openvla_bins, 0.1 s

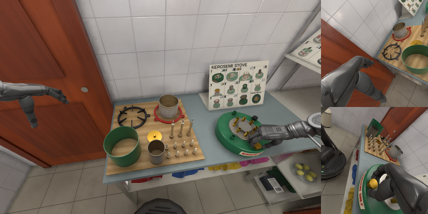R 459 180 584, -7 68 73, -96 -25 14, 31, tips 15 23 124, 23 69 126, 6 69 126, -10 40 66, -21 39 59. L -384 16 435, 0 70 71, -34 67 -66, 96, tips 15 12 123, 21 -106 124, 4 -106 125, -13 -107 122, -28 -104 102. Base. Head 5 45. Camera 633, 0 -70 -71

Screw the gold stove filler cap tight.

129 129 128 129 154 153 71 128 127 128 128 131 128 128 130 127 128 128 128 128 128 128 128 128 128 128 128 128 255 128 128 128 128 128 128 128 128 128 128 128 128 128 128 128 128 128 128 128 128
